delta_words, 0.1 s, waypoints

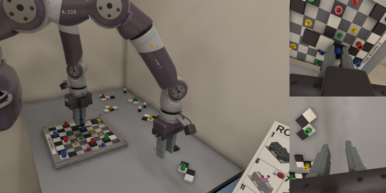R 96 417 545, 0 100 0, -73 0 -69, 34. L -241 439 742, -1 100 0, -70 -1 -72, 15. Base. Camera 533, 3 39 92, 100 -7 0

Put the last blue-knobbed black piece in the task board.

R left 1 tipaway 0 L right 39 near 21 cw 2 tipright 1 close 15 B500500500
